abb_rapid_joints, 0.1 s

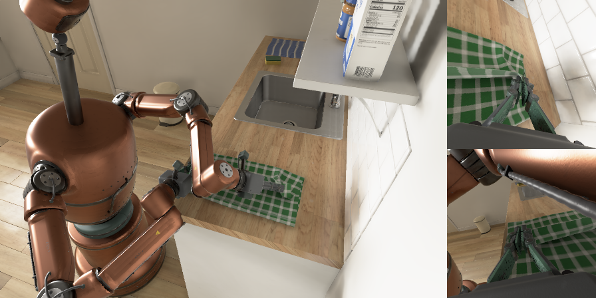R joints 69 60 -41 112 -58 42 -45, 549 44 975, 4 95 -30, 100 -1 9, 2. L joints 124 21 -97 66 65 -96 -36, 861 28 973, 61 54 -58, 79 -40 46, 3. Torso joints 176. Camera 896 -621 1721, -25 70 -67, 95 33 -1
T_ROB_R: MoveAbsJ [68.7,60.4,-40.5,111.9,-57.9,42.4,-45.5], vmax, fine, tool0;
T_ROB_R: g_MoveTo 2.2;
T_ROB_L: MoveAbsJ [123.7,21.5,-96.6,66.1,65.1,-96.4,-36.2], vmax, fine, tool0;
T_ROB_L: g_MoveTo 2.8;
Set_torso [175.7];

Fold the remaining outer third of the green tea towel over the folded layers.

T_ROB_R: MoveAbsJ [64.4,61.1,-37.8,114.7,-61.5,38.7,-52.1], vmax, fine, tool0;
T_ROB_R: g_MoveTo 0.0;
T_ROB_L: MoveAbsJ [123.3,13.4,-100.6,56.0,65.0,-99.9,-40.4], vmax, fine, tool0;
T_ROB_L: g_MoveTo 5.8;
